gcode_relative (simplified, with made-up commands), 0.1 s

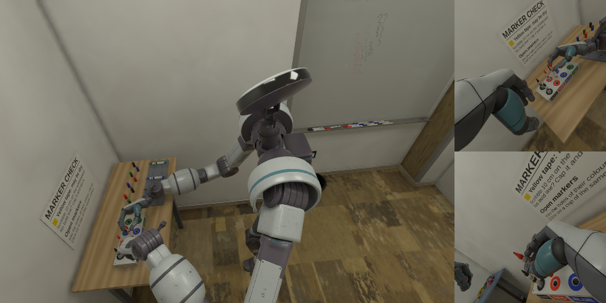R 704 31 951, -7 99 -9, 99 8 6, 10, tips 21 46 153, 33 76 155, 9 76 155. L 581 227 1045, 0 0 -100, -94 34 0, 40, tips 21 -28 153, 34 -88 154, 9 -88 154. Base. Camera 189 689 2056, -1 -72 -69, -100 6 -5

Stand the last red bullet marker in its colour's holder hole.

T1 G91 G1 X0.1 Y2.5 Z-6.0 A1.3 B0.7 C-1.5 S0.6
T2 G91 G1 X0.0 Y0.0 Z0.0 A0.0 B0.0 C0.0 S39.9
